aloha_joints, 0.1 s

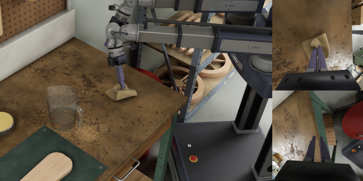R joints 1 72 84 12 -68 -118, 697 -133 38, 38 19 -91, -82 -38 -42, 14. L joints -8 127 143 -21 -103 31, 671 165 37, -18 38 -91, -39 82 42, 3. Torso joints 644. Camera 949 1610 1287, -17 -74 -65, -98 15 9
[-0.143, 0.127, 0.143, -0.368, -1.802, 0.547, 0.03, 0.013, 0.072, 0.084, 0.208, -1.181, -2.061, 0.17, 0.644]

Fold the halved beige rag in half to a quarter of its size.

[-0.114, 0.123, 0.139, -0.279, -1.751, 0.547, 0.00, 0.013, 0.072, 0.084, 0.208, -1.181, -2.061, 0.17, 0.644]
